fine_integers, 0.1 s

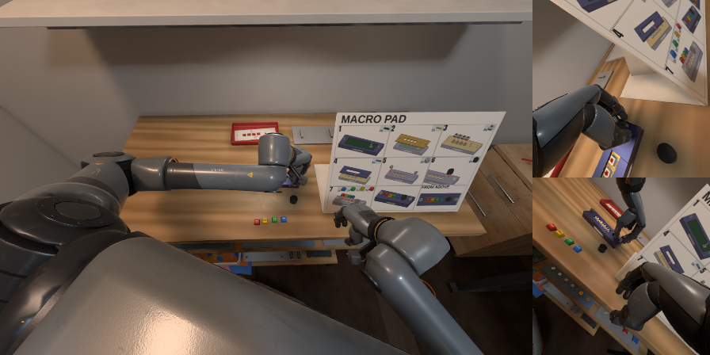R 370 -101 53, -5 -3 -100, 85 52 -6, 31, tips 17 23 123, 26 71 125, 6 71 125, -13 40 67. L 508 76 44, 0 0 -100, -94 34 0, 18, tips 17 -29 123, 25 -63 125, 6 -63 124, -13 -41 66. Head 22 56. Camera 116 27 595, 52 21 -83, 37 -93 0
36987,-10055,5342,-15296,-27125,750,3128,1674,2282,12344,2568,7063,12460,560,7056,12451,-1312,4049,6690,50772,7605,4358,17996,-25685,-13,1765,1690,-2893,12349,2495,-6292,12464,560,-6323,12450,-1316,-4073,6627,3824,9779

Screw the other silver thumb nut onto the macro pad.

36986,-10064,5333,-15304,-27121,746,3118,1684,2337,12386,2573,7018,12457,560,7017,12469,-1315,3970,6639,50871,7495,4253,22240,-22155,20,1589,1687,-3077,12395,2487,-6310,12464,560,-6397,12443,-1326,-4072,6637,3820,9779
